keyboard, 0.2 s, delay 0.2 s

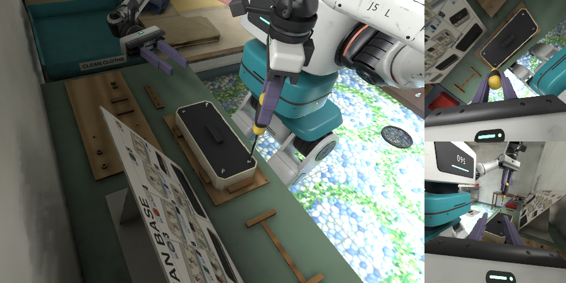R -59 439 668, 74 7 -67, -67 0 -74, 44. L 140 369 423, 1 100 1, 12 -1 99, 29. Base. Camera 583, 7 74 67, 100 -9 0

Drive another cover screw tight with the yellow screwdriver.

R> x1 L> q19 x28
